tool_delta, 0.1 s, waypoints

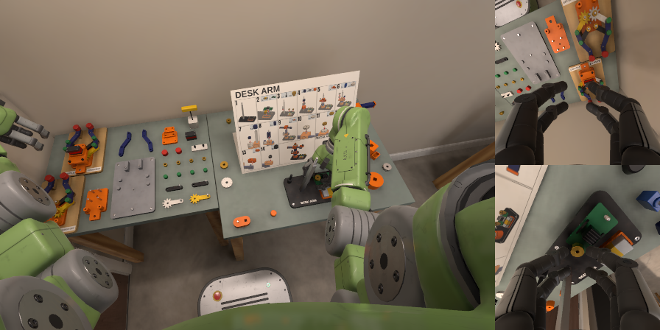R 234 738 358, -16 97 -20, 79 0 -62, 25, tips 19 -20 147, 18 20 146, -18 20 146, -18 -20 147. L -579 530 376, 3 99 16, -99 0 16, 30, tips 18 23 147, 18 -23 146, -18 -22 146, -18 23 147. Base. Camera 784, 0 87 49, 100 0 0

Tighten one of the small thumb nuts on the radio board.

R501500500500500501494t500504500i500497500m500496500r500505500 L500500500500500500501t500500500i500499500m500500500r500500500 B500500500
